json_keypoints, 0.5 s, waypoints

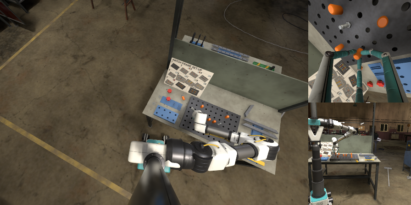R 396 -351 919, 41 -14 -90, -10 97 -20, 18, tips 0 -18 199, 9 5 198, -15 8 199. Base. Camera 28 -6 2040, 36 4 -93, 11 -99 -1
{"arm": {"points": [347.0, -333.9, 1027.4, 397.9, -369.4, 923.0, 394.0, -332.7, 915.4], "thumb": [0.0, -17.8, 198.8], "index": [9.3, 5.1, 197.7], "middle": [-15.3, 7.9, 199.2]}, "base": [0.0, 0.0, 0.000]}

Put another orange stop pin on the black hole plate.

{"arm": {"points": [347.5, -333.1, 1020.2, 396.9, -361.0, 913.9, 394.5, -338.9, 909.4], "thumb": [-1.0, 2.2, 191.8], "index": [4.3, -0.9, 195.7], "middle": [6.7, -14.1, 187.2]}}
